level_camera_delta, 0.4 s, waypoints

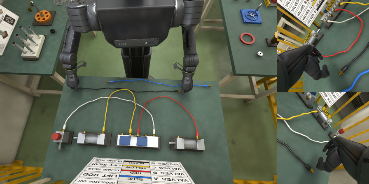R -401 858 351, -12 99 -3, 6 -2 -100, 11, tips 14 23 90, 14 56 92, 5 36 62, -8 34 55, -17 33 50. L 276 857 328, 12 99 -5, 14 3 99, 10, tips 15 -23 91, 15 -56 91, 5 -36 62, -8 -34 55, -18 -33 50. Base. Camera 950, -1 94 34, 100 1 0

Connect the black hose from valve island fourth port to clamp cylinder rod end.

R468534524502509498501t501500500i500500500m500501499r500500500l500500500 L494533521504489502501t500500499i500500500m500500500r500500499l500500500 B500500500
